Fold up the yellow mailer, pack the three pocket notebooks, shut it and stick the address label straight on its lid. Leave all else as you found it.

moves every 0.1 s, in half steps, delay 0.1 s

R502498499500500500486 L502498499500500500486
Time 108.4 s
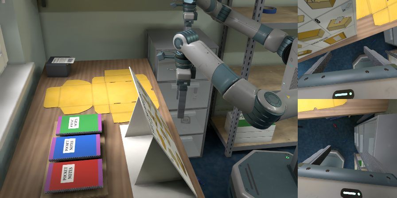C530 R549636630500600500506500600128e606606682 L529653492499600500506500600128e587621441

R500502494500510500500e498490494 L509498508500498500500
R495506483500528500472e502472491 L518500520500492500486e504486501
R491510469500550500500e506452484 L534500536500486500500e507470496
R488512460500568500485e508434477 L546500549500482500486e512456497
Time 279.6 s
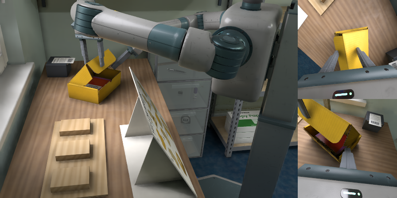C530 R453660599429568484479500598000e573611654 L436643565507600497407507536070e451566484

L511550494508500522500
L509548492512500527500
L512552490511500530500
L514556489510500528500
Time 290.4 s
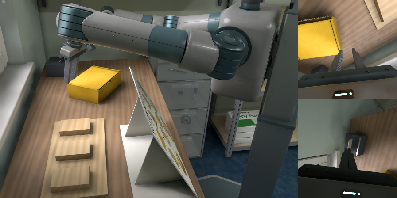C530 R394641624423564497564577503000e530611627 L411651544477597509464500407036e446562458

hold
hold
hold
hold
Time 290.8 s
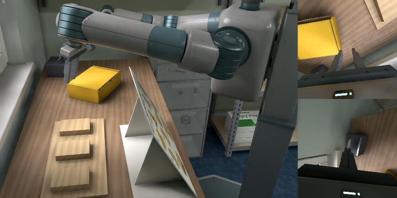C530 R394640624423564497564577503000e530610627 L410651544477597509464500407036e446562458

hold
R503496500
hold
hold
R522490479498506494500
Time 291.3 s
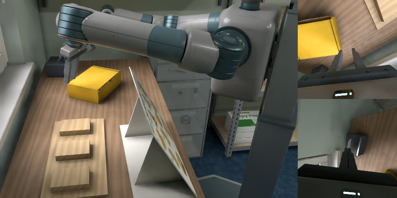C530 R394640624423564497564577503000e530610627 L410651544477597509464500407036e446562458

R541484456495512488500
R565478428494518484500
R578476410493522482500e509496511
R588478399493524485500
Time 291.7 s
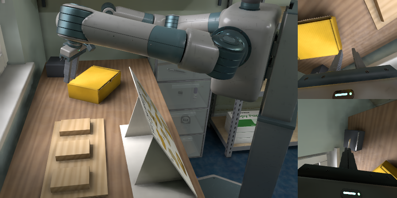C530 R400638617427568500568573498000e531610628 L410651544477597509464500407036e446562458

R590480395497526490500
R593488395500526497500
R594494397503526503500
R592500398506526511500e505540488
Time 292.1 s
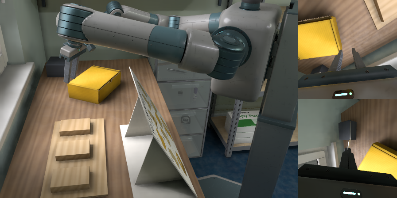C530 R413635601431572509570570487000e533612630 L410651544477597509464500407036e446562458

R591504399508526519500e505548481
R588512399512524527500e503566469
R585518399514522533500e505604444
R576520409514520533500e506618428
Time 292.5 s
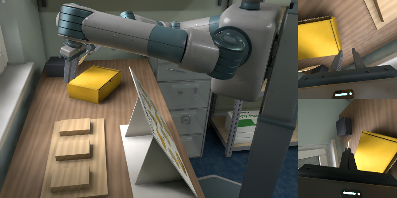C530 R427636586426563522561577482000e535619628 L410651544477597509464500407036e446562458

R563516425510516528500e509614426
R540510451508512519500e508580444
R524504475
hold
